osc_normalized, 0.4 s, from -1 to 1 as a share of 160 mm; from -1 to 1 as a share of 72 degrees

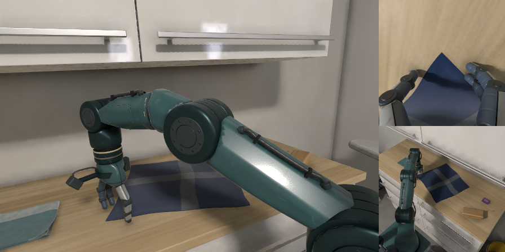R 508 363 16, 0 0 -100, 91 41 0, 71, tips 0 -44 122, 10 42 123, -10 42 123. Camera 34 369 317, 89 -38 -24, -40 -91 -5

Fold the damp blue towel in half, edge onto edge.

[-0.001, -0.004, -0.027, 0.000, 0.000, 0.000, -0.35, 0.000, 0.000, 0.000, 0.000, 0.000, 0.000, 0.000, 0.000, 0.000]
